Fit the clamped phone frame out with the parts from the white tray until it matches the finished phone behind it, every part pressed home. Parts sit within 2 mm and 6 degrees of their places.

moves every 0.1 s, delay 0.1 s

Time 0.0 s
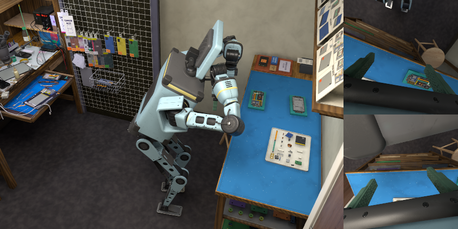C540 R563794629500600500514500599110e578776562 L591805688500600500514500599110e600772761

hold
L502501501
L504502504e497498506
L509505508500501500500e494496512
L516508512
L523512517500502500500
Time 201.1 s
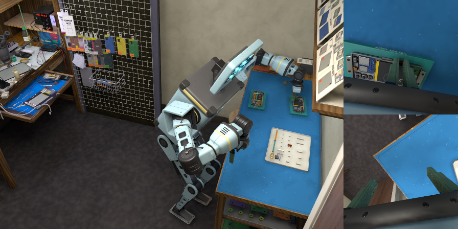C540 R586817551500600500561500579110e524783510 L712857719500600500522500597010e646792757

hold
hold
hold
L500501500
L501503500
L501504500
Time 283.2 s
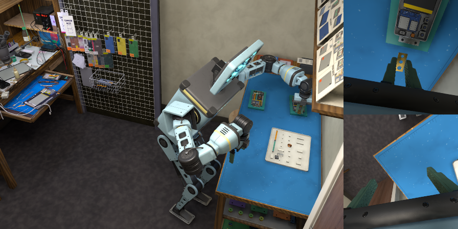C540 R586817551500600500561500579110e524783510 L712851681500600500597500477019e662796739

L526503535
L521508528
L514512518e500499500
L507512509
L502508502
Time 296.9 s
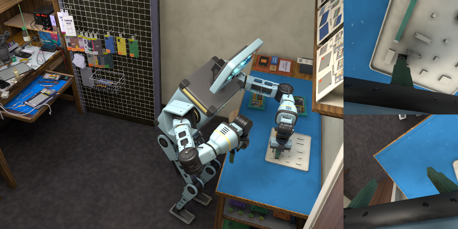C540 R586817551500600500561500579110e524782510 L655862590500600500599500484000e672802665

L499502499
L500502500
hold
L500501500
L500502500
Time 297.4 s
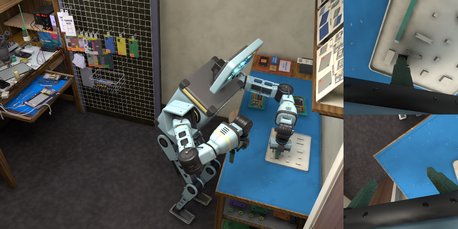C540 R586817551500600500561500579110e524782510 L655862589500600500599500484000e672803665

hold
L500501500
L500501500
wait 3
L499501499
L499501498
L498501496
L498501495
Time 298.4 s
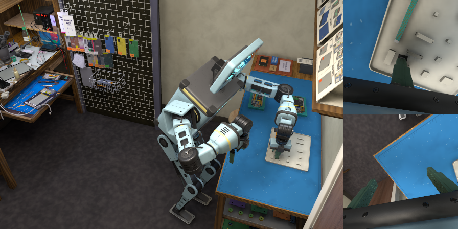C540 R586817551500600500561500579110e524782510 L655863589500600500599500484000e672803664

L498501495
L498501496
L498501497
L499501497
hold
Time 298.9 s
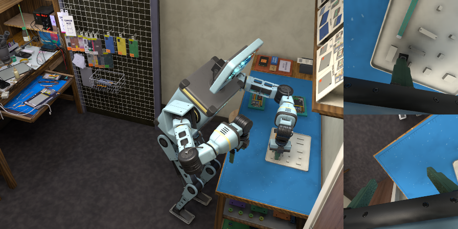C540 R586817551500600500561500579110e524782510 L654863587500600500599500484000e671803662

hold
hold
L499498500
L499495500500499500514
L500493500500492500507
L500494501500484500509
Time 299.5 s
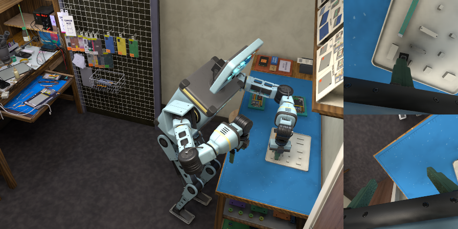C540 R586817551500600500561500579110e524782510 L654862587500600500599500486006e671803662

L501495501500481500500
L501497500500481500508
L500498500500481500500
L500499501500481500504
L500500501500481500500
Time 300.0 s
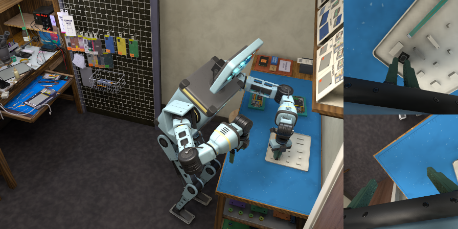C540 R586817551500600500561500579110e524782510 L654860587500600500598500521017e671803662

L500501501500481500504
L500501501500481500500e501498500
L501500500500481500505
L501499500500481500500
L501499500500481500504
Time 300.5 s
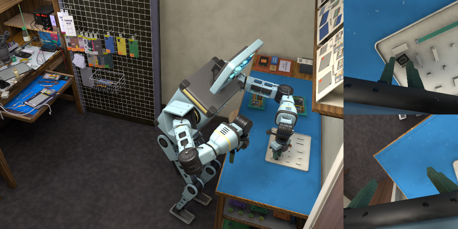C540 R586817551500600500561500579110e524783510 L654860587500600500584500554026e671803662

L500500501500481500500
L500500501500481500500
L501500501500482500500
L501501501500481500500
L500501500500481500500e500498500
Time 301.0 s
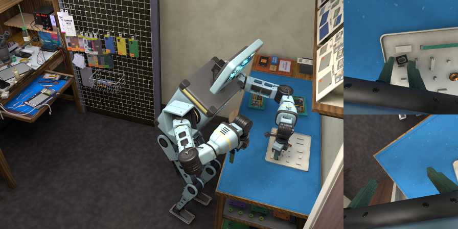C540 R586817551500600500561500579110e524782510 L655859588500600500560500580030e671804663

L500500500500481500504
L501500500500481500500
L501502501500481500497
L501502501500482500500
L500502501500483500500
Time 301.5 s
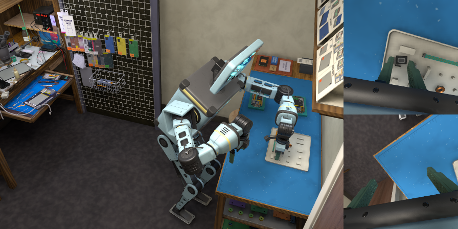C540 R586817551500600500561500579110e524782510 L655860588500600500528500596031e671804663

L500503501500489500500
L500504500
hold
hold
hold
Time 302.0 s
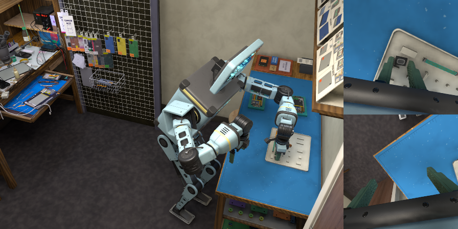C540 R586817551500600500561500579110e524782510 L655861588500600500515500599031e671805663

L500501500
L500502500
L500503501
L500504501499500500500
hold
L500503501
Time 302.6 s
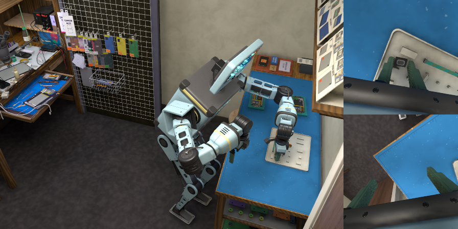C540 R586817551500600500561500579110e524782510 L655863588500600500515500599031e671806664

hold
hold
hold
L500500500500500500497
hold
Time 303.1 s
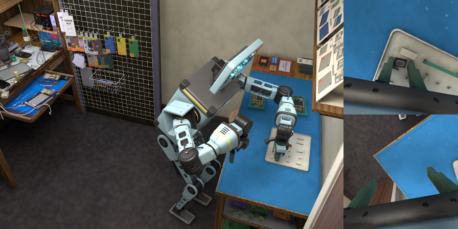C540 R586817551500600500561500579110e524782510 L655863588500600500515500599030e671806664

L500500500500500500497
hold
L500500500500500500497
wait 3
L500496500
L500490500
L500480500
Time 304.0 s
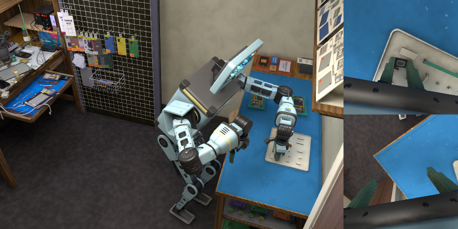C540 R586817551500600500561500579110e524782510 L655863588500600500515500599026e671806664

L501473503e502484502
L508475514
L516482527
L523491537
L526497542501501501500
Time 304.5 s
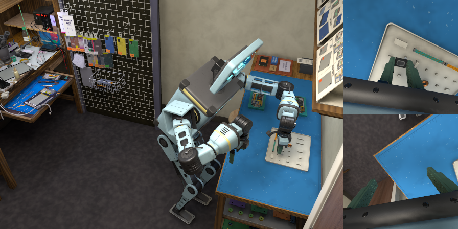C540 R586817550500600500561500579110e524782510 L658852594500600499515501599026e674800670

L526500544e507497546
L525499544
L525498545500501500500
L525500547
L524500545
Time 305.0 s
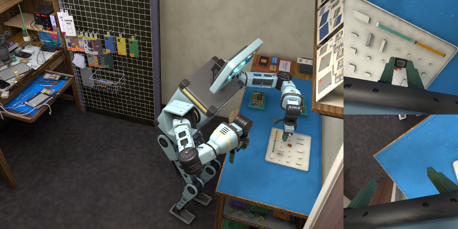C540 R586817551500600500561500579110e524782510 L672850618500600500517500599026e677799695

L523499544
L525498542501501500500e492495540
L527500542
L527502544500501500500
L526503546500501500500
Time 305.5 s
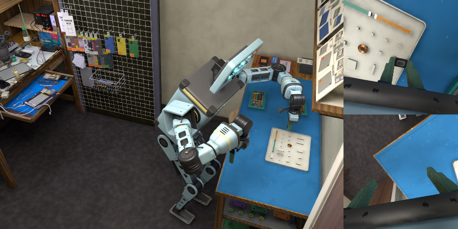C540 R586817551500600500561500579110e524782510 L685850642500600500518500598026e673798718

L525501545
L524500543501501500500
L524499543
L525499543
L524500544500501499500
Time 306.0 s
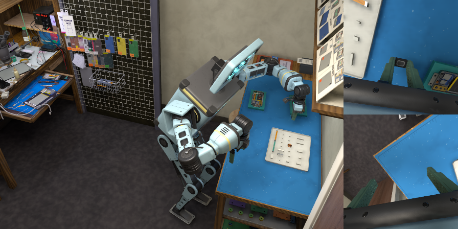C540 R586817551500600500561500579110e524782510 L698851666499600500520500598026e665798735

L524501545
L524501544
L525500544
L524500545501501500500
L524500545
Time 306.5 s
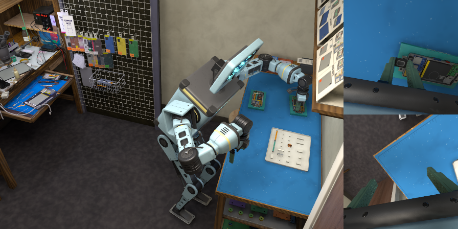C540 R586817551500600500561500579110e524782510 L711851690500600500521500598026e657797745

L524500545
L525500545
L524501542
L521502539
L516507530
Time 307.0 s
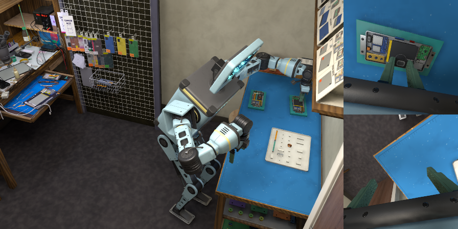C540 R586817551500600500561500579110e524782510 L724851714500600500522500598026e655797748

L511512520
L506513510
L502509503
L500505500
L500503500
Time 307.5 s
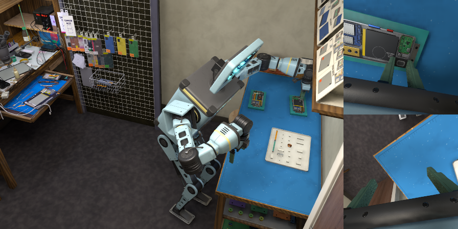C540 R586817551500600500561500579110e524782510 L729856724500600501522499598026e656798747

hold
hold
hold
L501501500500501500500
L504502501
L505503501
